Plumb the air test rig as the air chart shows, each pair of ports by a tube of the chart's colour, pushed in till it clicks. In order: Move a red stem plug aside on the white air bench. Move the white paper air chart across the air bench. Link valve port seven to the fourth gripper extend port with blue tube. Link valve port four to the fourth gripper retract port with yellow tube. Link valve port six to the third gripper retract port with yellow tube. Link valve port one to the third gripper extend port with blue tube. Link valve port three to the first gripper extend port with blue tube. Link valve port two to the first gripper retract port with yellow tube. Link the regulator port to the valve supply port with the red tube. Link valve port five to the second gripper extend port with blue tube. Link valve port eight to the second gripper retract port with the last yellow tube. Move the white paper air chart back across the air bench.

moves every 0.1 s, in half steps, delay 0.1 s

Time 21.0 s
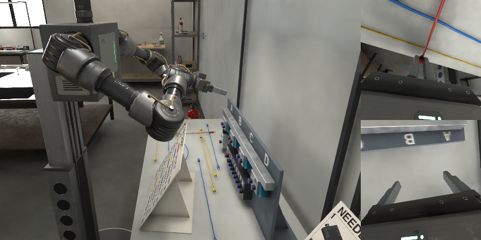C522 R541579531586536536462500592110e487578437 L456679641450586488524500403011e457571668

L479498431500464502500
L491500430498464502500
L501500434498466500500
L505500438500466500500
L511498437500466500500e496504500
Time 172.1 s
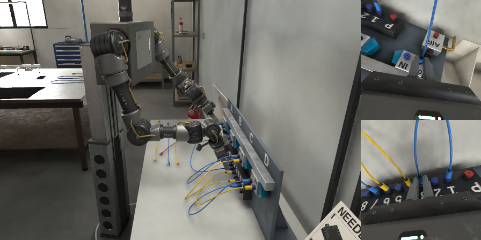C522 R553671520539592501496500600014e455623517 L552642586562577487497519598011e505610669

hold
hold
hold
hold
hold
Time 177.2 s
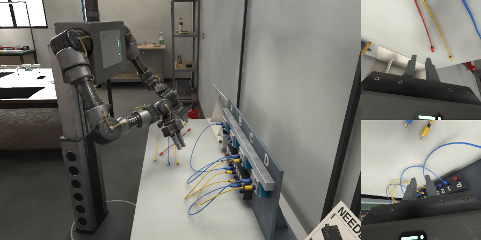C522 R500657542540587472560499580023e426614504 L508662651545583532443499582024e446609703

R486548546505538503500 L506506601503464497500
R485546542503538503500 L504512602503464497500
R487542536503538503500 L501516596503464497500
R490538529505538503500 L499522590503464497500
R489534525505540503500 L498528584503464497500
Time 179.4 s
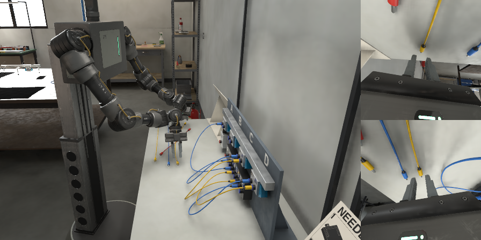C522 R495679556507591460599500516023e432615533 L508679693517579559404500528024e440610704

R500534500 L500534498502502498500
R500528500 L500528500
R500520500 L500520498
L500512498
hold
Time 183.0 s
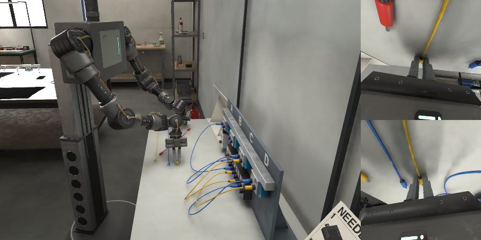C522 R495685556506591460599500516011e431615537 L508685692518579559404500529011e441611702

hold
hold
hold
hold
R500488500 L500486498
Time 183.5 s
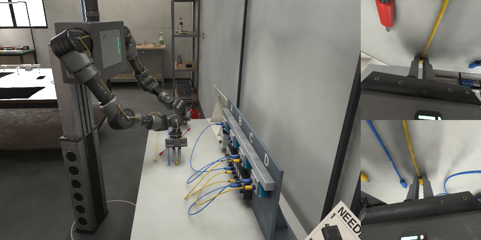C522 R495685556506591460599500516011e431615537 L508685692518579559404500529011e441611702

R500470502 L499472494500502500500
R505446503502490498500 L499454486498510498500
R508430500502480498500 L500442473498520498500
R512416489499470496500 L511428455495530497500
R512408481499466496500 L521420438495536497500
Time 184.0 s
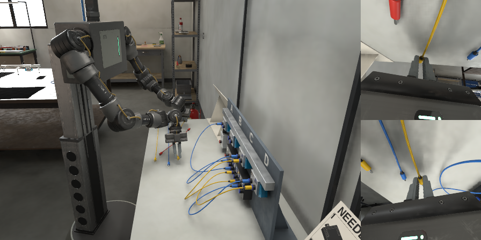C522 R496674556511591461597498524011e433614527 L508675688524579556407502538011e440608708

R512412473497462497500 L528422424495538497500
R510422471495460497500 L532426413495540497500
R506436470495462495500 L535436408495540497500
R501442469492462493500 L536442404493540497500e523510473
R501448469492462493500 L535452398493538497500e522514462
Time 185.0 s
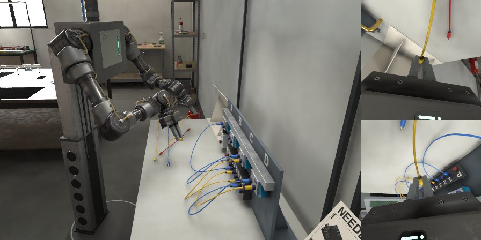C522 R499643542545584470561496579011e431607495 L523648641556580521451512586011e454609695

R509466474492462490500 L525484382493540497500e524514440
R509468476492464490500 L525486382493540497500
R509470477492466490500 L521488389495538495500
R510472479492466490500 L519486398494536493500e519506449
R509476484494470491500 L513488419495530495500e511506457
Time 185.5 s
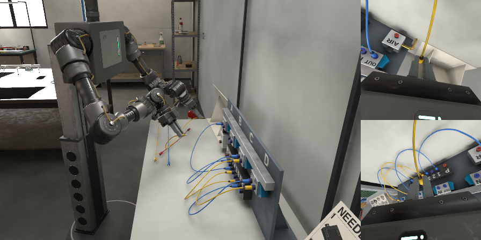C522 R501635536559578480534498594011e423607485 L530644613562578498483517597011e459612680

R504482489495478495500 L510488443495524497500e500508463
R503488495497488497500 L504494471498514500500e491510475
Le498502492
hold
L500500500
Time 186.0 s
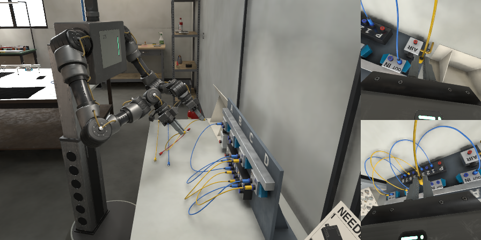C522 R502632534564575487521500598011e418610485 L531642603562577487497519598011e459614675

hold
hold
hold
hold
hold
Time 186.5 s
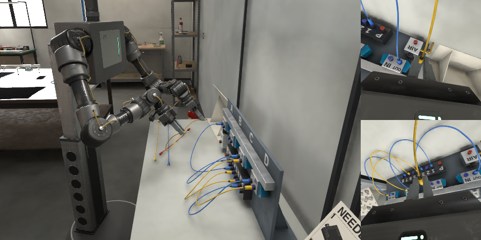C522 R502632534564575487521500598011e418610485 L531642603562577488496519598011e459614675

B499500504
B496500515
B492500529
R497498505 L497498505 B488500542
L497498507 B485499553
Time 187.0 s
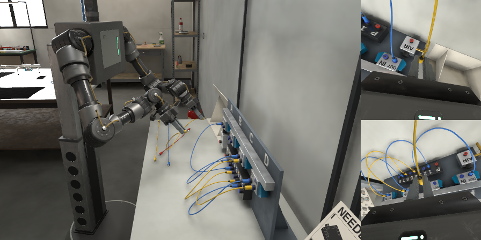C522 R504632541565575490515499599011e423610489 L529642611563577491491518598011e450614681

R499498504 B482499563
B481499568
L498498500 B480499573
R500498500 B479498576
B478498576
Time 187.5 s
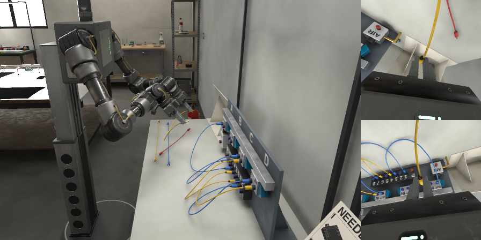C522 R504632574565575506491500600011e440609504 L511642649563577507467519593011e415614697

R498498502 L498500502 B479499572
B481499565
B483499560
L503500497 B486499549
L503500497 B490499536
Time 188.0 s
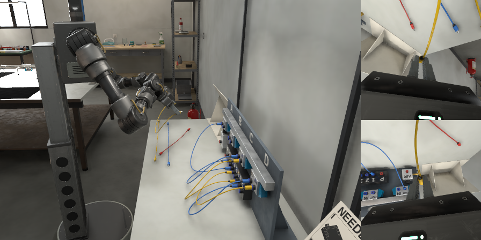C522 R495632607562575522466500594011e450609521 L483642680559577522445519581011e381614703

R501500496 B494500523
L503500497 B498500511
R502502494 B505500502
R503502497 L503500497 B517500500
B531500500
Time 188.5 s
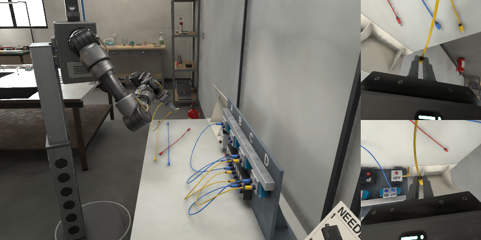C522 R493632613561575526461500592011e454609525 L477642686558577526441519578011e378614704

B543500501
B553500501
B560500501
B562500500
B562500501
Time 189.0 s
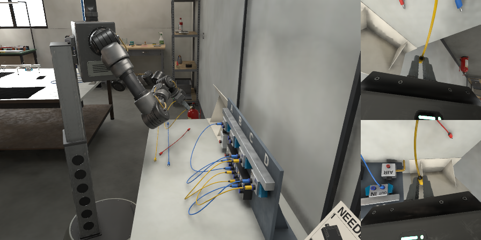C522 R518632624560575526461500592011e480610537 L502642697558577526440519578011e404614715

B560500501
L500500500 B553500501
B545500500
B533500500
B519500500
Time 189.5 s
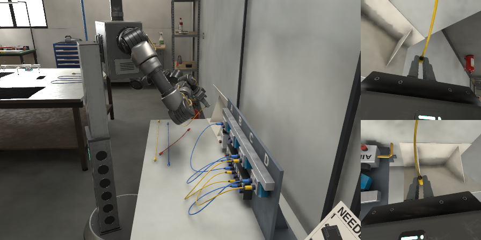C522 R545633636560576526460500592011e505610547 L529643708558578526440519578011e428614725

B506500498
B498500490
B494500477
B492500463
R503502497 L505500498 B489500451
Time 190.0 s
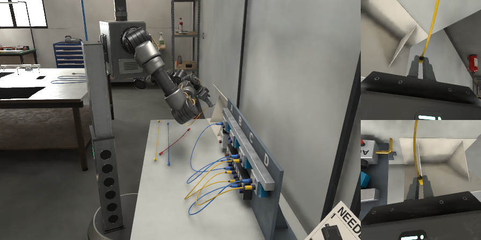C522 R546632630561575524464500593011e500609542 L533642704559577523444519580011e434614724

B487500440
R497498495 L499498496 B486501433
B485501427
B484501425
L500500500 B483501424
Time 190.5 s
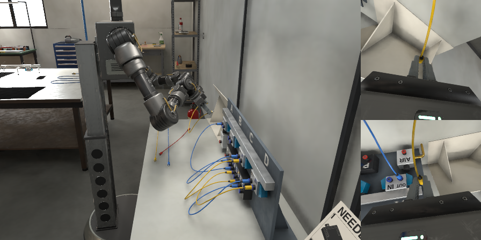C522 R538632595565575509487500599011e470610520 L543642670563577509464519591011e453614713

B484501425
B485501430
B486501438
B488500446
B491500458
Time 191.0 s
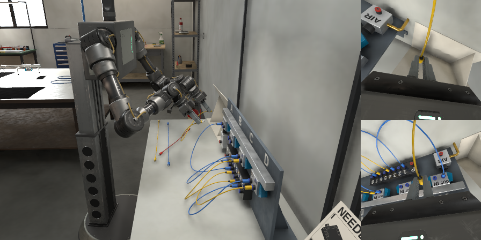C522 R520632562565575492513499599011e437610506 L544642632563577493489519598011e467614698

R503500504 L501500504 B494500470
B497500484
R503502504 L501502506
R503500503
hold
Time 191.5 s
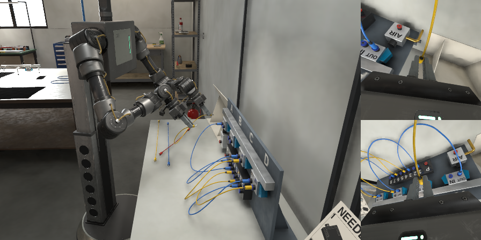C522 R514632553564575487521500598011e429609504 L543642622562577488496519598011e470614694

hold
hold
hold
hold
hold
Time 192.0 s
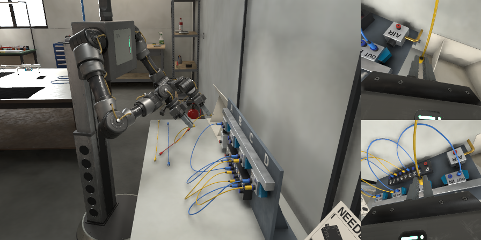C522 R514632554564575487521500598011e430609504 L543642622562577488496519598011e470614695

hold
hold
hold
R516516490501494506500 L500496473498500502500
R534536478501490514500 L501492449497500503500
R541556463501488522500 L503484428495502505500
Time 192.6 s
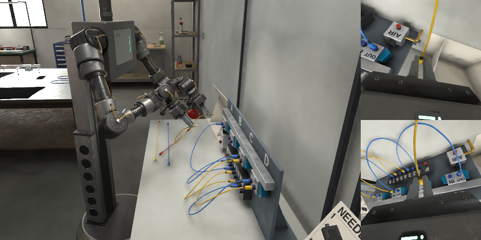C522 R516634553563577489518500598011e422619519 L543642619562578487496520598011e471614690

R551558450498488521500 L504478421493502506500
R556564445501486522500 L506474413493502506500
R565568439501486522500 L510472402493502506500
R569572438501484522500 L510474394495502503500
R569574440500486518500 L507482390494500501500
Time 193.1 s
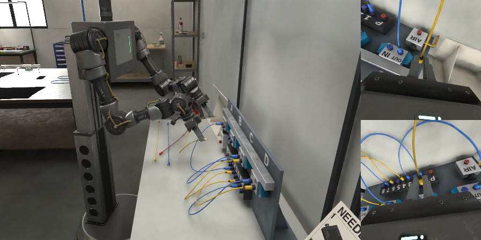C522 R530649541547588497506501600011e431621548 L544636598558580482496525597011e475612670

R566576447501486512500 L502496393495498497500
R557576463501490504500 L493518409494498493500
R546574478500492500500 L490532433496498491500
R531556491 L494534462
R520536496 L500526482497500497500
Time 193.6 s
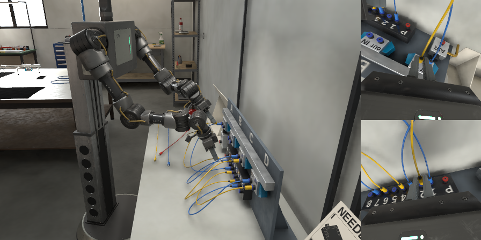C522 R544668531541591501497500600011e446614546 L544639576561577480496528596011e483605659

R510518500 L503516493
hold
L500502500
hold
hold
R507502492500500502500 L506502509
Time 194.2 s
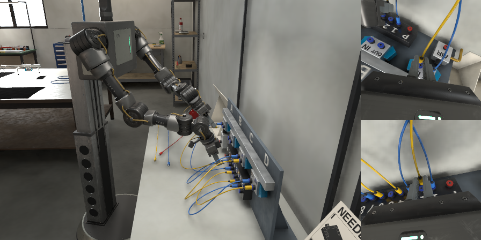C522 R546672531541591501496500600011e447613546 L544642574562576479496529596011e483604658

R514502487501500504500 L511502514498500498500
R520500488 L517502513
R520498496 L517502504e509494502
R518500500 L519500502
R521498502 L520498500
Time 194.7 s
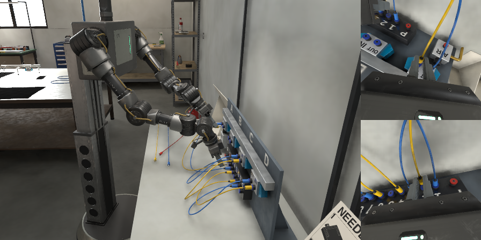C522 R549672529540592501496500600011e453609544 L548642576563575479496530595011e485604660

R523498501 L523498501
R527498502 L525500503
R531500500 L529500502
R529500500 L531500501
R526500498
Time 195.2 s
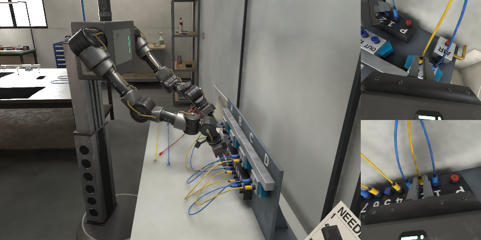C522 R553672529539592502496500600011e458604542 L551642576562576479497530595011e485603658

hold
hold
hold
R508500498 L508500500
R498500498 L496500501
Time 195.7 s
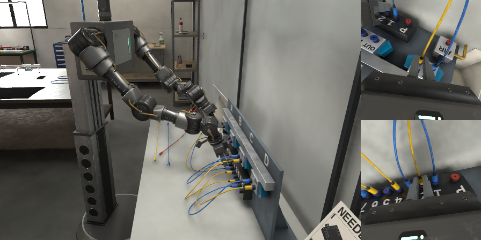C522 R553672529538592502496500600011e458604542 L552642576561576479497530595011e485603658

R496500499 L494500501
R496500499
hold
L496500501
R496500499
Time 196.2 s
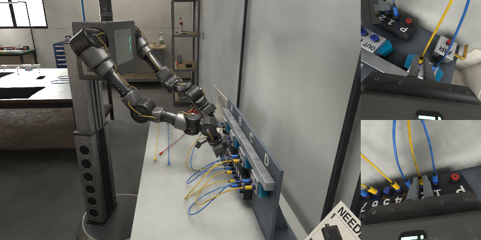C522 R553672529540592502496500600011e456607543 L552642576563575478497530595011e485603659

hold
hold
R496500499500500502514 L496500501502500502515
R496500499500500502512 L496500501502500502512
hold
L496500501500500500500
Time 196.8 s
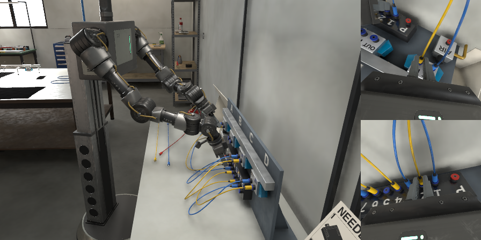C522 R553672529540592502496500600020e456606543 L552642576562575479497529596023e485603659

hold
hold
hold
hold
hold
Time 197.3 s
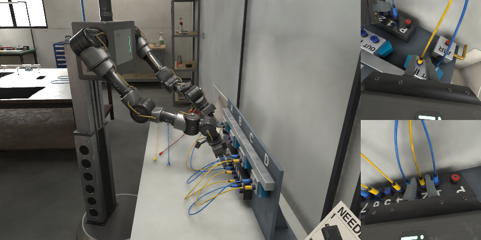C522 R553672529539592502496500600023e456607543 L551642576562575479497529596023e485603659

R494480501 L491482504
R488460503500502498500 L481466514
R473444510498510492500 L475462538
R457436518499520488500 L472468559500500502500
R444428526498526482500e418550530 L469470576
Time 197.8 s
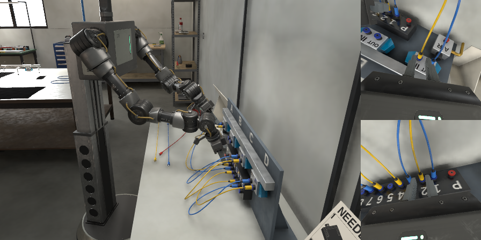C522 R549664530542591500501500600023e448613546 L548637581562575479497529596023e483606665

R445424528498528480500e419544513 L468470579
R450434525498524482500 L472476568
R462452514499520488500 L478484550500500498500
R479476507501512494500 L487492527
hold
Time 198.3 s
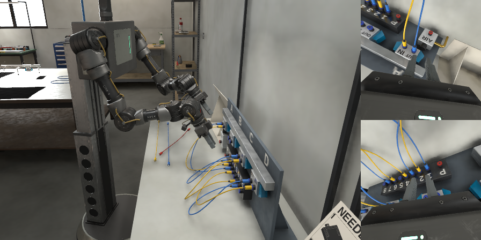C522 R538648535553584489520500598023e433620545 L541631597562575478497530595023e476612677

R500500500
hold
hold
B499500497
B496500490
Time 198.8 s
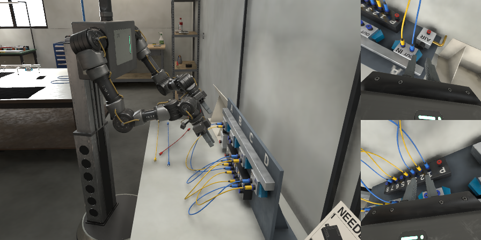C522 R537648535553584489521500598023e433620545 L541631597562575479497530595023e476612677

B492500479
L497498497 B487500468
R495498497 B483501457
B479501448
R495498497 B476501441
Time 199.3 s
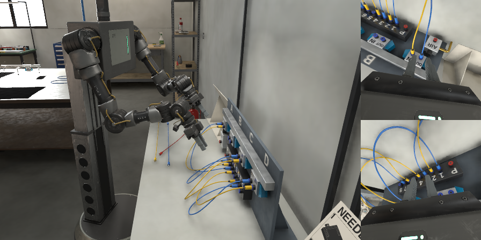C522 R522648521552584483532500595023e416620542 L532631583560575472507530595023e476612667

L498500501 B473502434
L498498501 B471502427
L497498499 B469502424
R497498499 B467502421
B467503419
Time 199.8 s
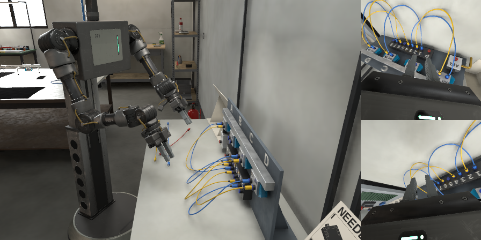C522 R478648497546584470555500583023e381620544 L504631553550575458532530590023e472612649

B467503419
L500500500 B468502423
B470502429
R503500503 B472502430
B475502438
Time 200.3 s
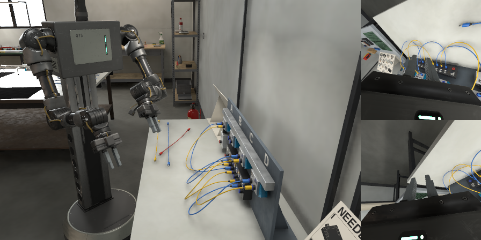C522 R423648483535584458577499564023e345620557 L465631530536575445556530577023e462612631

L502500501 B478501447
R503500500 B481501456
B485501463
R504500500 L503500502 B489501474
L504502500 B494501485
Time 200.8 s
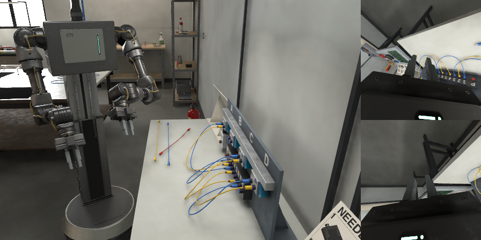C522 R390648483528584453587499550023e327620568 L438630522526575439569530566023e454612623

R505502498 L504502500 B498500497
B501500508
B502501519
B503501530
R501498503 L502500504 B503501541
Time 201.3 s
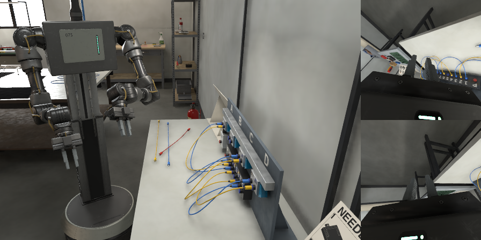C522 R394648484528584453586499551023e331620567 L441631524527575440567530568023e456612627

R502498504 L502500504500498500500 B504501551
B505501558
B506501565
R503502500 L503500500 B506501570
R501500501500498500500 B506501576
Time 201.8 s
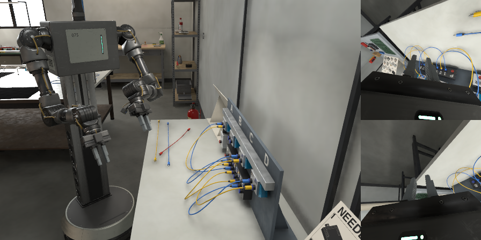C522 R428648494537584460573500568023e351620561 L467631543540575447551530581023e459612648

B507501579
R500498503 B507501580
B507501579
B506501577
B506501573
